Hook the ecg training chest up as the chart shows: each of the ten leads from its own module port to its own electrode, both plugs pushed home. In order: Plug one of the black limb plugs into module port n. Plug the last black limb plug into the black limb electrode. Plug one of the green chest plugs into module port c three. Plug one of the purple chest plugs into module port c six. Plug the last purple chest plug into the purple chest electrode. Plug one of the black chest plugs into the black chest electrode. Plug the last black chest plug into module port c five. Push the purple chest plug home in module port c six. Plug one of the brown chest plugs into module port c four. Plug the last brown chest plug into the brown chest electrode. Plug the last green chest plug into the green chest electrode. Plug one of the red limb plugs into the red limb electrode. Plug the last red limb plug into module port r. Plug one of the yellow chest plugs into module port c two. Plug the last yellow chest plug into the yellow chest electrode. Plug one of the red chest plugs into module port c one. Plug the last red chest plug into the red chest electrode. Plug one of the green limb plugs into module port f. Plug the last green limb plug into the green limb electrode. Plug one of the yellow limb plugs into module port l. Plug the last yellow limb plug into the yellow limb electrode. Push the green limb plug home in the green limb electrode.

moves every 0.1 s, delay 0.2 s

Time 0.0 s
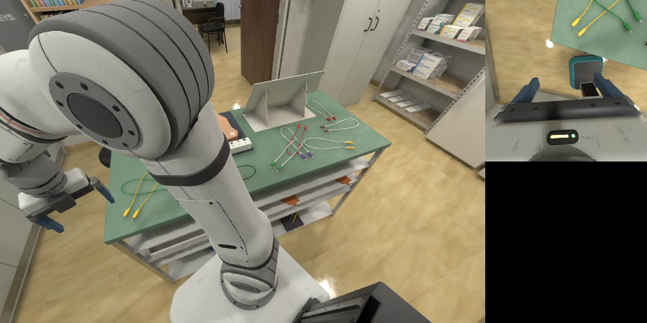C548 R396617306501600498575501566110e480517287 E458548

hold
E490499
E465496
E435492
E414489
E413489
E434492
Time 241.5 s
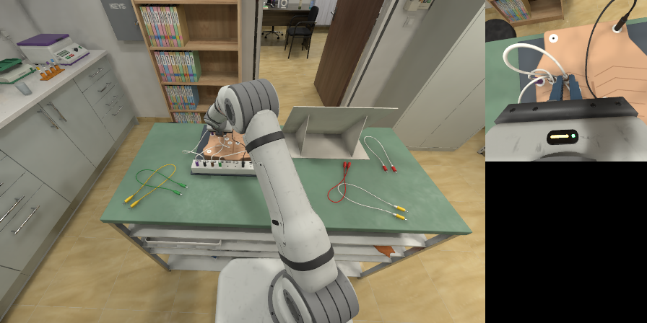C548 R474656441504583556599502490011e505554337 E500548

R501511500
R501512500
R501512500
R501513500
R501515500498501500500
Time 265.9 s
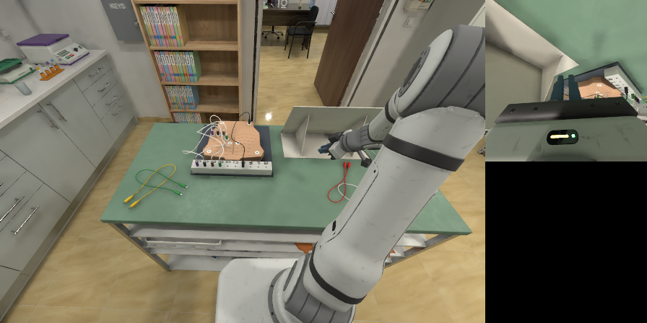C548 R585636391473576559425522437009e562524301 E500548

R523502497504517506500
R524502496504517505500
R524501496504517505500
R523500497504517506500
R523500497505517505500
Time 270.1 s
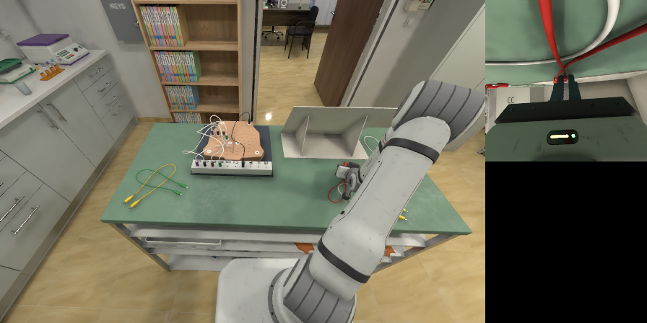C548 R623670392526555579405499532009e586548322 E500548

hold
hold
R500500500500500500497
hold
hold
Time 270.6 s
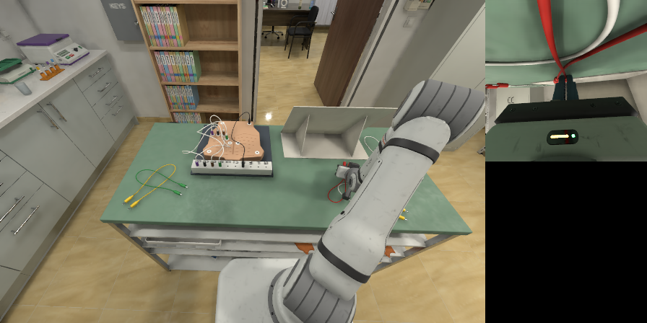C548 R623670392526555579405499532003e586548322 E500548

hold
R500498500
R499496500500500500507
R495495499500497500500
R491495499500494500507
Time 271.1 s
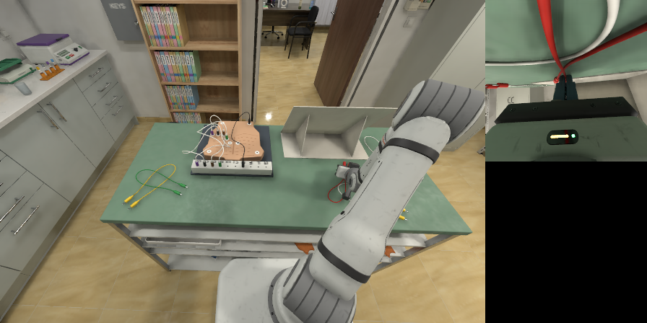C548 R623670392526555579405499532001e585548322 E500548

R488497499500492501500
R486499499500491501500
R486501499500491500500
R488502500500492500500
R491504500500494500500
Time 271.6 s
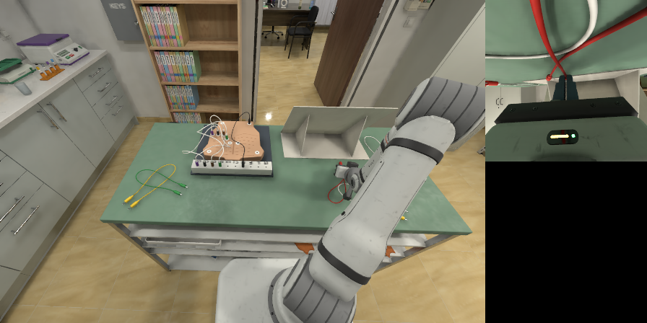C548 R619668392519556581403499523003e585546320 E500548

R494504500500496500500
hold
R499501500500499500500
hold
hold
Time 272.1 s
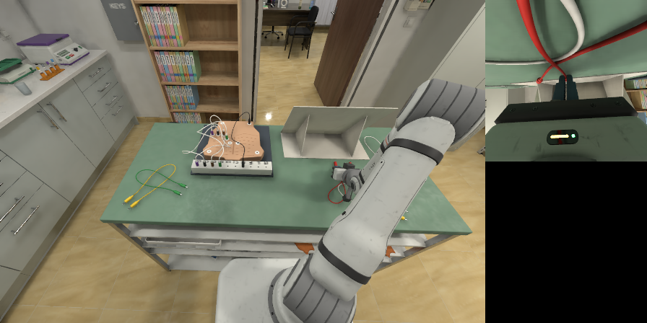C548 R614670392510556583401499512003e586547321 E500548

hold
R501499500500500500523
hold
hold
hold
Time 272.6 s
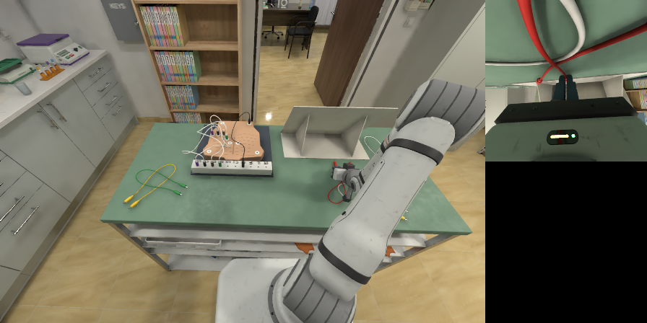C548 R614670392509556583401499512003e586547321 E500548

hold
hold
R500499500
R500496502500501500500
R501493505500502500500
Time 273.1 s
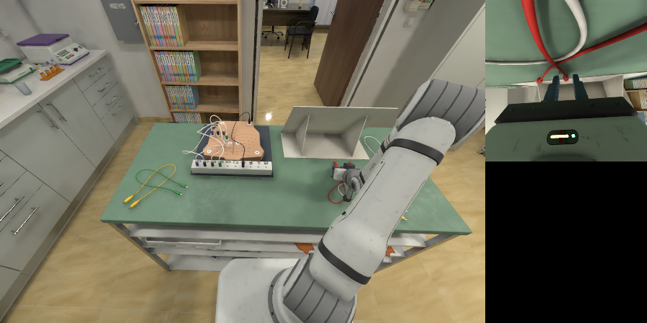C548 R614670392509556583401499512026e586547321 E500548

R502492511500504500500
R503493514500506500500
R503495512500505500500
R502498508500503500500
R501499504
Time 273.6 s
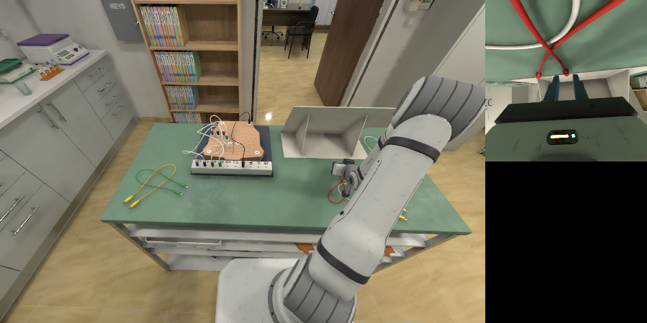C548 R615667396514556582402499517026e583546321 E500548

R500500501500501500500
R500499500
hold
hold
R500501500500498500500
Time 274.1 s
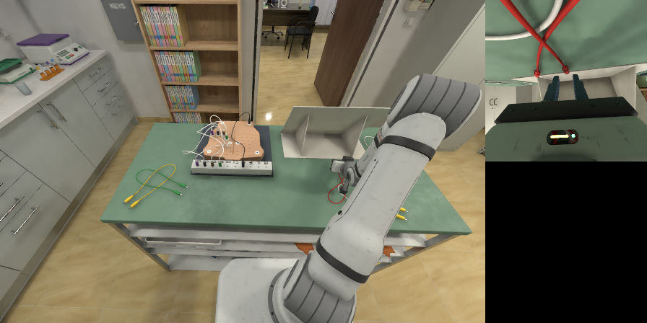C548 R615666398516556582402499520026e582546322 E500548

R500502501500495500500
R499505502501493500500
R499507502501493500500
R499508501
R500506500
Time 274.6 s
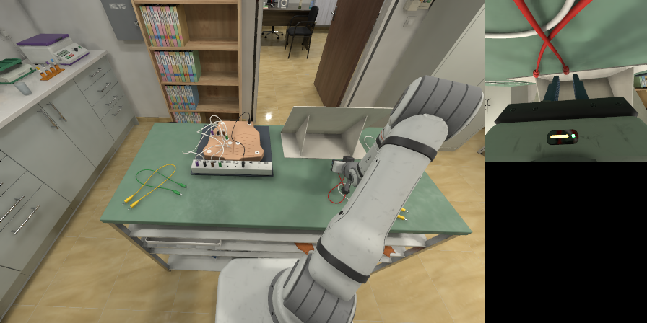C548 R615667399511555583401499514026e584547323 E500548

R500505500
R500504500
hold
hold
R500500500
